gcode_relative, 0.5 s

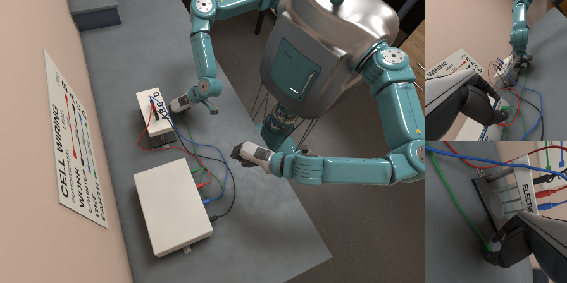R 554 -186 900, -11 -45 -88, 97 -23 -1, 13, tips 15 27 124, 15 67 125, 7 44 74. L 547 185 1046, 15 -30 -94, -42 84 -34, 13, tips 15 -27 125, 15 -66 125, 7 -44 74. Base. Camera 832 374 1711, -33 -38 -87, -81 58 6

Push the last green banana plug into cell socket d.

T1 G91 G1 X0.1 Y0.1 Z-4.6 A0.0 B0.0 C0.0 S6.9
T1 M100 (thumb) 0.1 3.6 0.3
T1 M100 (index) 0.3 -5.2 0.1
T2 G91 G1 X0.0 Y0.0 Z0.0 A0.0 B0.0 C0.0 S12.7
